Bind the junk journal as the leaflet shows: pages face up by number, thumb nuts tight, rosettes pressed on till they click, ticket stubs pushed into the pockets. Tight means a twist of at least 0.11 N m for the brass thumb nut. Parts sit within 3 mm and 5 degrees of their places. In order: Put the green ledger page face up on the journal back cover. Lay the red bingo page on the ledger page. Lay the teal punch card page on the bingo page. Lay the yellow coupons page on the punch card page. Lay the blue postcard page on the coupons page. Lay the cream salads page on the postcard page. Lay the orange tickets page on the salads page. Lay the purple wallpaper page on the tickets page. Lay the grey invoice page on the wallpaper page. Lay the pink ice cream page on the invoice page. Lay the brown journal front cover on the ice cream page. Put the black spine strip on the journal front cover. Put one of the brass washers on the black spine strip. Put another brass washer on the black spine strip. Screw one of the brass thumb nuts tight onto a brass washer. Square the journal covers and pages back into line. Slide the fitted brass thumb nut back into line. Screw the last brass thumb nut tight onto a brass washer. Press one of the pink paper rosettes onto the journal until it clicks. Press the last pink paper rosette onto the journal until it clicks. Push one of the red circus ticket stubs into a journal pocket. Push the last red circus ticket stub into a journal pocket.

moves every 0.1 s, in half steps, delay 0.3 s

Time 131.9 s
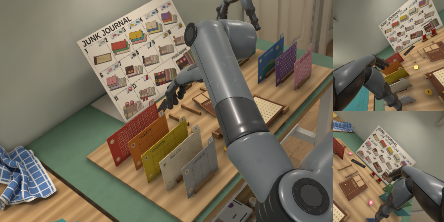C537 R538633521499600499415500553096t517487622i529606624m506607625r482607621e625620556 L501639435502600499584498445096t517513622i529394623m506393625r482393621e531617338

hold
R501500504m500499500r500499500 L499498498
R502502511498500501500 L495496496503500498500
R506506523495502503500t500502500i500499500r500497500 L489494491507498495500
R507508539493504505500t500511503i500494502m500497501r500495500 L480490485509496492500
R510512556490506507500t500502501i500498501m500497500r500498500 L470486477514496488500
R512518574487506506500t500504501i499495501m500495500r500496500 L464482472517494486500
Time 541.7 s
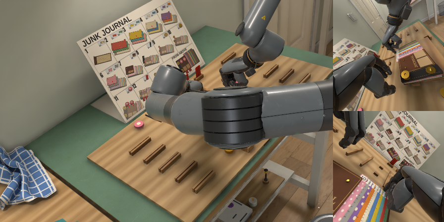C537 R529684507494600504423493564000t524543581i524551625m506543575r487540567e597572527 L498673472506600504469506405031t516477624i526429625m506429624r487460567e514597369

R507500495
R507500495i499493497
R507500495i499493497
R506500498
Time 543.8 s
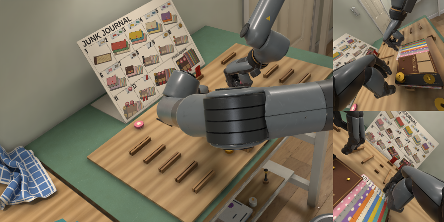C537 R532684505494600504423493564000t524544581i524548624m506543575r487540567e597572527 L503678471506600504482505402031t516477624i526429625m506429624r487460567e514597367

L500516500
L501508502
L504504502
L506502501
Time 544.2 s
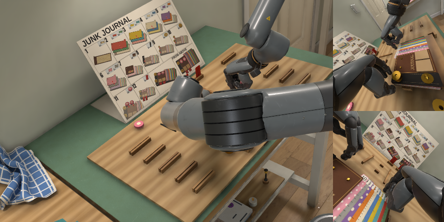C537 R532684505494600504423493564000t524544581i524548624m506543575r487540567e597572527 L504682471506600504482505402031t516477624i526429625m506429624r487460567e514599368

L506502501
L504500502
L504500502
L506500501
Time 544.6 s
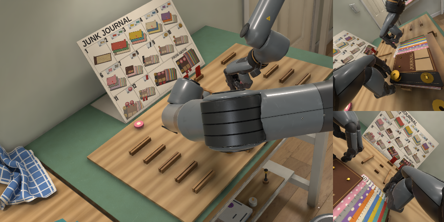C537 R532684505494600504423493564000t524544581i524548624m506543575r487540567e597572527 L504683472506600504482505402031t516477624i526429625m506429624r487460567e513599368

L506500501
R502498499
R503500498 L504500499
R503500498 L506498498
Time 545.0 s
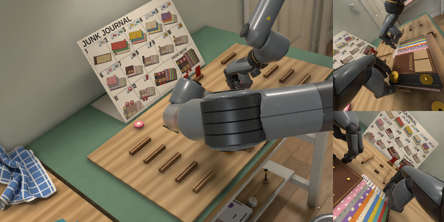C537 R532684505494600504423493564000t524543581i524550625m506543575r487540567e597572527 L505683472506600504482505402032t516478624i526429625m506429624r487460567e513598368

R505500497 L505498497
R506498498
R506500498 L505500497
R503500498 L505500497
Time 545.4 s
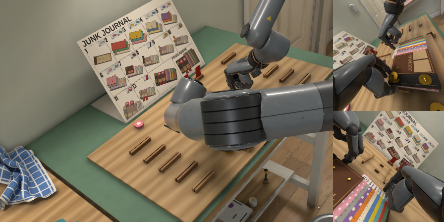C537 R532684505494600504423493564000t524543581i524550625m506543575r487540567e597571527 L506683472506600504482505402032t516478624i526429625m506429624r487460567e514598368

R503500498 L504500495
R503500498
R505500497 L505500497
hold
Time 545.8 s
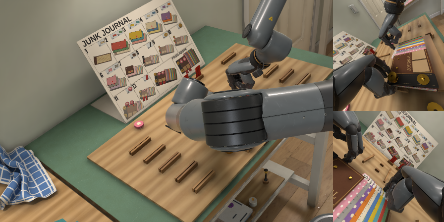C537 R533684505494600504423493564000t524543581i524550625m506543575r487540567e597571527 L507683471506600504482505402032t516478624i526429625m506429624r487460567e514598367

L503498498
R502500499i500498499
hold
L500500500
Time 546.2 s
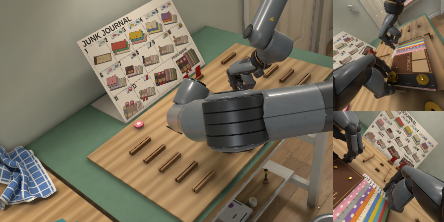C537 R534684504494600504423493564000t524543581i524549625m506543575r487540567e597571527 L508683470506600504482505402032t516478624i526429625m506429624r487460567e514598367

hold
hold
hold
hold
R502500499 L502500499
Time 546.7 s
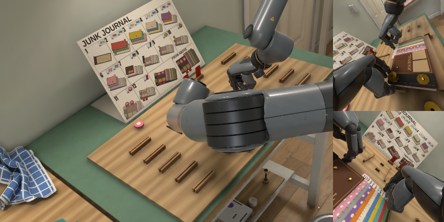C537 R534684504494600504423493564000t523543581i524549625m506543575r487540567e597571527 L508683470506600504482505402032t516478624i526429625m506429624r487460567e514598367

R503500498 L503500498500502500500
R503500498
R503500498 L503500498500502500500
R504500495 L505500497500504500500
R504500495 L505498497
R505500497 L504498495500502500500
